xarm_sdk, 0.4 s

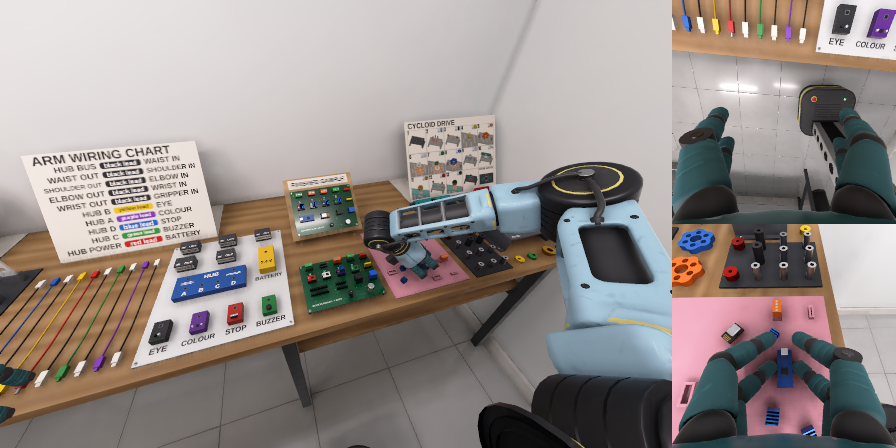R 429 -403 832, -6 -72 -69, -100 8 0, 16, tips 19 -16 131, 19 16 131, -19 18 131, -19 -16 131. L 333 360 991, 0 0 -100, 0 -100 0, 112, tips 19 66 131, 19 -66 131, -19 -66 131, -19 66 131. Base. Camera 132 -29 1302, 72 -27 -63, -35 -94 0
right.set_servo_cartesian([428.6, -403.5, 832.1, -179.8, -46.0, -94.7])
right.set_gripper_position(118)
right.move_thumb(18.5, -15.8, 131.0)
right.move_index(18.6, 15.9, 131.1)
right.move_middle(-18.6, 17.5, 131.1)
right.move_ring(-18.6, -16.0, 131.0)
left.set_servo_cartesian([332.6, 359.5, 990.9, 180.0, 0.1, 0.0])
left.set_gripper_position(850)
left.move_thumb(18.6, 66.1, 131.0)
left.move_index(18.6, -66.1, 131.0)
left.move_middle(-18.6, -66.1, 131.0)
left.move_ring(-18.6, 66.1, 131.0)
base.move(0.0, 0.0, 0.0)

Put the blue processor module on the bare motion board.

right.set_servo_cartesian([428.8, -404.0, 830.7, -179.7, -46.0, -94.8])
right.set_gripper_position(13)
right.move_thumb(18.5, -8.0, 131.1)
right.move_index(18.6, 8.4, 131.1)
right.move_middle(-18.6, 16.0, 131.5)
right.move_ring(-18.6, -15.8, 131.4)
left.set_servo_cartesian([332.9, 359.3, 990.8, 180.0, 0.2, 0.0])
